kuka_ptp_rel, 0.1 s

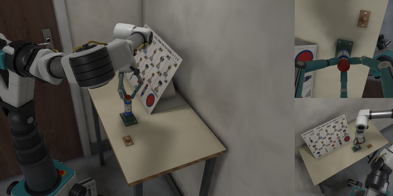R joints 44 123 -43 130 -69 76 71, 265 -415 132, 0 0 -100, -56 83 1, 23, tips 0 -18 199, 15 8 199, -16 9 199. Torso joints 299. Base. Camera -524 -985 875, 68 40 -61, 51 -86 0

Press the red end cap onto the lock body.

GRIP(25.2)
SET_thumb({thumb_x 0.0, thumb_y -3.4, thumb_z 0.7})
SET_index({index_x 4.5, index_y 3.1, index_z 0.8})
SET_middle({middle_x -5.7, middle_y 3.1, middle_z 1.2})
